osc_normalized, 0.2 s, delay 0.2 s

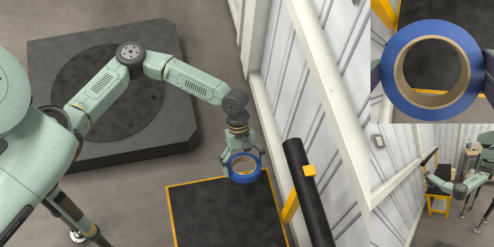R 546 -445 773, -39 -42 -82, -76 65 2, 111. Camera 14 -672 2206, 35 30 -89, 57 -82 -5

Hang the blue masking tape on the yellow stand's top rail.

[0.137, 0.028, 0.225, -0.159, 0.156, 0.002, -0.67]
